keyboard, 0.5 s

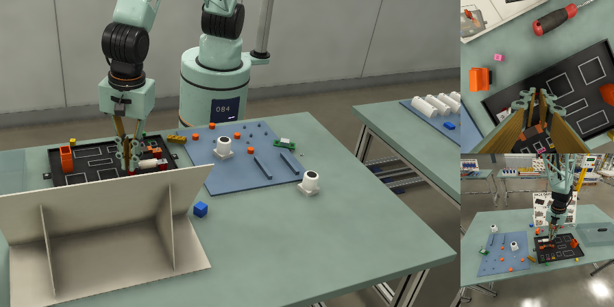R -203 758 1047, 0 100 1, -98 0 20, 9. Base. Camera 1617, 5 56 83, 100 -10 0

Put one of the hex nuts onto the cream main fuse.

> a8 w6 k1 e44 x9
